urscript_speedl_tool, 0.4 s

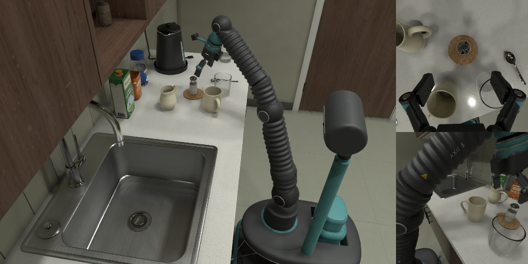R 24 711 1293, -30 94 18, 53 0 85, 96. Camera 1024, 0 63 77, 100 0 0

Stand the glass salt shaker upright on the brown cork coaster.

speedl(in_tool([-0.011, -0.004, -0.021, 0.00, 0.00, 0.00]), a=5)
rq_move(0)
